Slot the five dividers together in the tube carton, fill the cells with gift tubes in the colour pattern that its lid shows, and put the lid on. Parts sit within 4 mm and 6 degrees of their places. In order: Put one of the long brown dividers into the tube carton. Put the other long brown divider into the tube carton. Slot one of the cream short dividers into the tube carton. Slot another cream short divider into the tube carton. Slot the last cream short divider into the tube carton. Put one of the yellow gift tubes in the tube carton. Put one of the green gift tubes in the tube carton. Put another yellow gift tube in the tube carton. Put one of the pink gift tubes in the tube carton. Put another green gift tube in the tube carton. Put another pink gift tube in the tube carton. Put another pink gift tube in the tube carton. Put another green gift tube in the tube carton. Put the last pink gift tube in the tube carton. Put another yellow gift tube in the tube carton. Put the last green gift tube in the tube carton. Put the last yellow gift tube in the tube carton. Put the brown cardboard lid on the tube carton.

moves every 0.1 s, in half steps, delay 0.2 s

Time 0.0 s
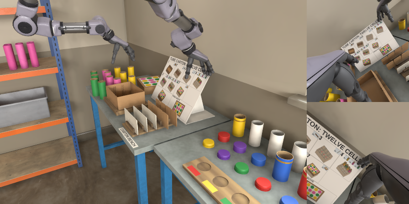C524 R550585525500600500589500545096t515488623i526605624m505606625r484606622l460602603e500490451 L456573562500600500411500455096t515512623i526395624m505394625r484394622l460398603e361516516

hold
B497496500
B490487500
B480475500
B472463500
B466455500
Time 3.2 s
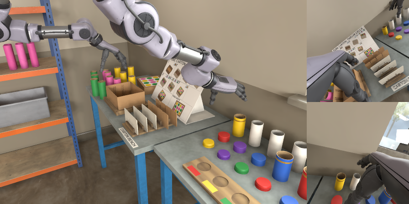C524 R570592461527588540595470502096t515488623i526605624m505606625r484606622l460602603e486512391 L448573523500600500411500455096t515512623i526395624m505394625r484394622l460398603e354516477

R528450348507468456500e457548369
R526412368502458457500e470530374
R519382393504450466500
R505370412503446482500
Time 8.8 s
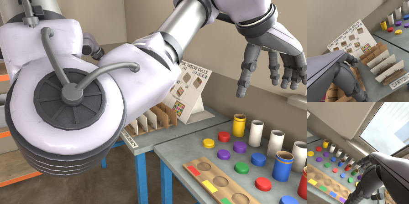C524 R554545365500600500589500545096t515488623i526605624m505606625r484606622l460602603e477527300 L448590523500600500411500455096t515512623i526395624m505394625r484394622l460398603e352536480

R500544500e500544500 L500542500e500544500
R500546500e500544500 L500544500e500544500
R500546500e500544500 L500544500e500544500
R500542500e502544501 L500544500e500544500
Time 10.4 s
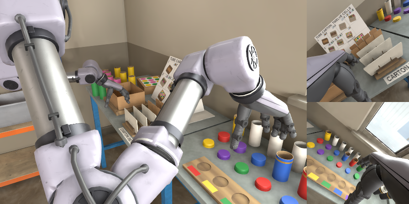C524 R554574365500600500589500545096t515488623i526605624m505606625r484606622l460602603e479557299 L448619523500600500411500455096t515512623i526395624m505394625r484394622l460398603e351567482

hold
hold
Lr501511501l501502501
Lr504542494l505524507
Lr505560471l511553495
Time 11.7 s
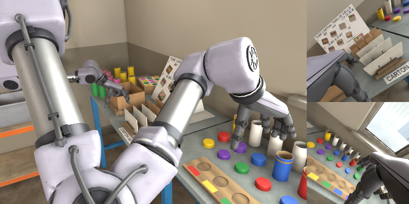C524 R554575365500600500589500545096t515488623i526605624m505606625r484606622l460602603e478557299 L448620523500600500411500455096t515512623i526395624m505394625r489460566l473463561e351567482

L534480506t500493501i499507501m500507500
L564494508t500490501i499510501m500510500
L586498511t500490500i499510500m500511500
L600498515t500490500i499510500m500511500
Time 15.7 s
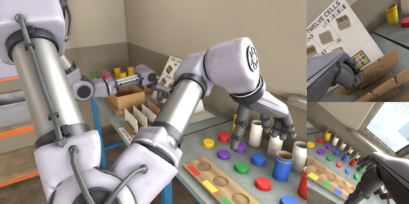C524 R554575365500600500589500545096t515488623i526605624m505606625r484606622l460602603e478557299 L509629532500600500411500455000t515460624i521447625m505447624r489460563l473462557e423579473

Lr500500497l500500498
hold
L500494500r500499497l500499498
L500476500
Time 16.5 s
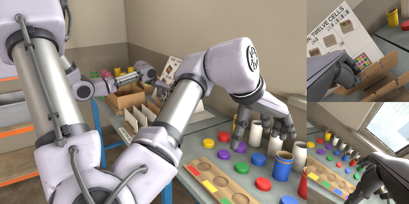C524 R554575365500600500589500545096t515488623i526605624m505606625r484606622l460602603e478557299 L509622532500600500411500455000t515460624i521447626m505447624r488459557l473461553e422579474

L449432560
L436452575500502500500
L430466582501504498500
L428480583499504496500
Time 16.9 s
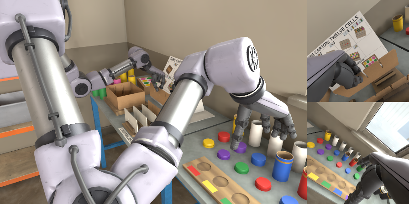C524 R554575365500600500589500545096t515488623i526605624m505606625r484606622l460602603e478557299 L501607541500600500411501455000t515460624i521447626m505447625r488458556l472461551e417578482

L428486583499502496500
L428494583501502496500
L428496583501502496500
L426500582501502496500
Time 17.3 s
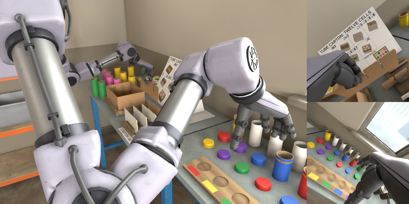C524 R554575365500600500589500545096t515488623i526605624m505606625r484606622l460602603e478557299 L486603558503600501410503457000t515460624i521447626m505447625r488458556l472461551e401572499

L425500584501504496500
L428500583501504496500
L427498585502504494500
L431500580
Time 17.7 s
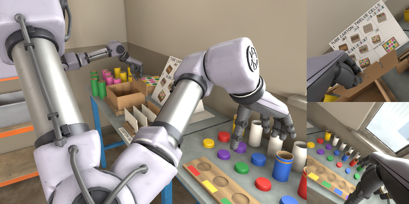C524 R554575365500600500589500545096t515488623i526605624m505606625r484606622l460602603e478557299 L471603575505600501409505459000t515460624i521447626m505447625r488458556l472461551e385562513

L437502571
L453502555
L468502537
L484502518
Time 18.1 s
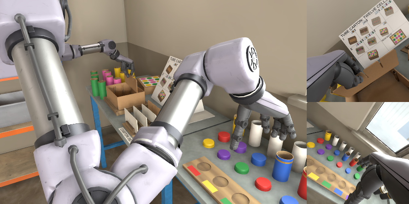C524 R554575365500600500589500545096t515488623i526605624m505606625r484606622l460602603e478557299 L458603591507600502408507461000t515460624i521447626m505447625r488458556l472461551e378551521

hold
L500500500
hold
L500502500
L498506499498496499500
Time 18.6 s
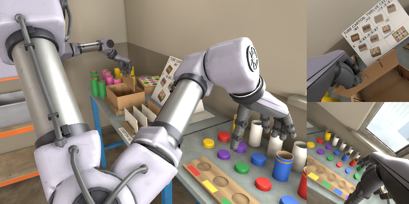C524 R554575365500600500589500545096t515488623i526605624m505606625r484606622l460602603e478557299 L455603594507600502408508460000t515460624i521447626m505447625r488458556l472461551e378548523

L498510499497492497500
L498518499497494497500
L498524499i499508496r500499500l500499500
L500526500
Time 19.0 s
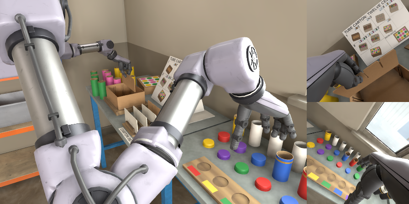C524 R554575365500600500589500545096t515488623i526605624m505606625r484606622l460602603e478557299 L454604594509600501410508457000t515460624i521447626m505447625r488458556l472461551e377549522

L500526500
L502524501
L501526498
L501532498
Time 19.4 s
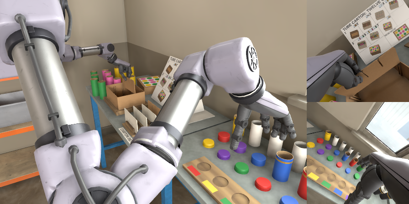C524 R554575365500600500589500545096t515488623i526605624m505606625r484606622l460602603e478557299 L454610594509600500410508457000t515460624i521447625m505447625r488457556l472460551e379551521

L502546494
L500562492
L500570494t504488496i499507498
L499568496
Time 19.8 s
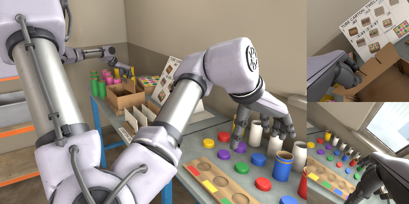C524 R554575365500600500589500545096t515488623i526605624m505606625r484606622l460602603e478557299 L454615595509600501410508457000t514460624i521447625m505447624r488457556l472460551e383553520

L497578491t501485495i500504499
L493584481t500481494
L491586474490498499500r500499504
L497506489498500499500
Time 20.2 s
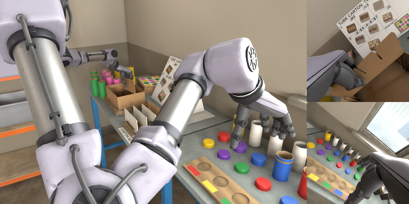C524 R554575366500600500589500545096t515488623i526605624m505606625r484606622l460602603e478557299 L456620598508600505410509458004t517471626i520453623m505451623r488458551l472460551e388556518

L496498484
hold
Lt502481494i500501499
Lt502480493
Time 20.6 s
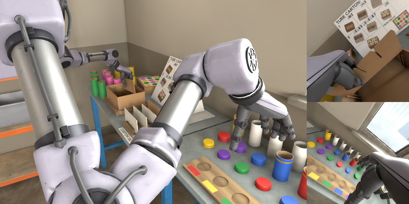C524 R553575365500600500589500545096t515488623i526605624m505606625r484606622l460602603e478557299 L455620598504600505409506459000t515467626i520453623m505451623r488457554l472460551e390556519

L502508492
L502506492
L502506494
L502504494
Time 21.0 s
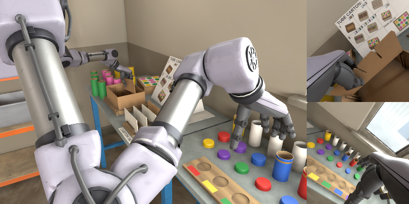C524 R553575365500600500589500545096t515488623i526605624m505606625r484606622l460602603e478557299 L455620598505600505409507459000t515468626i520453623m505451623r488457554l472460551e389556519

L501504496t502481494
L501502496
hold
L502498499499498502500i500502499
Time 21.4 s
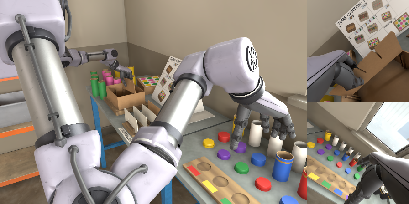C524 R553575365500600500589500545096t515488623i526605624m505606625r484606622l460602603e478557299 L455619597506600504409507459000t515467625i521452623m505451623r488456555l472460551e389556519

L504494499501496504500
L507488498503498503500i500503499m500501499
L504484499506500502500t502483494
L504480501508500500500
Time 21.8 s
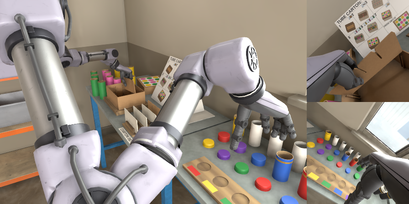C524 R554575365500600500589500545096t515488623i526605624m505606625r484606622l460602603e478557299 L455619597503600505409505458000t515465625i521451623m505451623r488456556l472460551e389556519

L502482501508498500500t502484495i500505498m500502499
R500502500 L502486501506498502500t502485495
L500492500
hold
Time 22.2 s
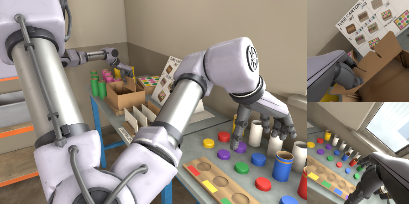C524 R554575365500600500589500545096t515488623i526605624m505606625r484606622l460602603e478557299 L455616597501600510409505458000t515464625i521451624m505450623r488456555l472460551e386556518

L499498502
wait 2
L502500501
L503500497501500498500
L501502496499500496500
L499506498497500495500
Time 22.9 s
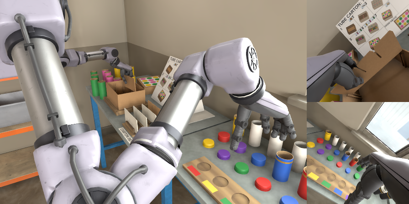C524 R553575365500600500589500545096t515488623i526605624m505606625r484606622l460602603e478557299 L455615597501599510409505458000t515464625i521451624m505450623r488456555l472460551e386556518

L498510501497498495500
L497512503497498495500
L498512501497500495500t502486495i499506497
L498512501
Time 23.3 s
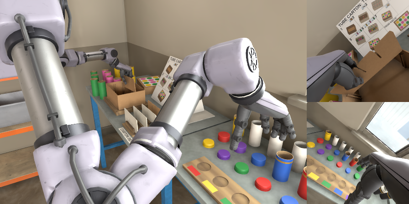C524 R553575365500600500589500545096t515488623i526605624m505606625r484606622l460602603e478557299 L455616597503600509410507458000t515464625i521451624m505450623r488456555l472460551e385556518

L499512502499500498500
L500512500
L500508500
L502506499501500498500
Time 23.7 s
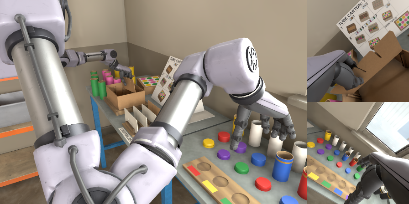C524 R553575365500600500589500545096t515488623i526605624m505606625r484606622l460602603e478557299 L454618597505600508410508458000t515464625i521451624m505450623r488456555l472460551e386556518

hold
hold
hold
L501502498t501493498i500503498m500501499
